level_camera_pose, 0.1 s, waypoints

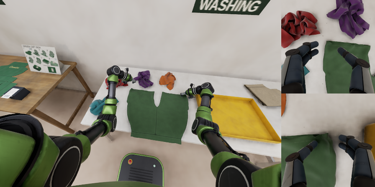R 444 766 562, 5 94 34, 99 0 -14, 55, tips 0 -37 145, 12 35 146, -12 35 146. L -104 638 629, 7 88 46, 99 0 -15, 49, tips 0 34 145, 12 -33 147, -12 -33 147. Base. Head 8 52. Camera 790, 0 79 61, 100 0 0
R611692390505594534599500486055t500500500i500500500m500500500 L474660407507588546599500485049t500500500i500500500m500500500 B500500500 E500500

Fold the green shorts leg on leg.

R611688390505594535599500486055i500501499m500501500 L474660407507588546599500485050 B499499500 E502500
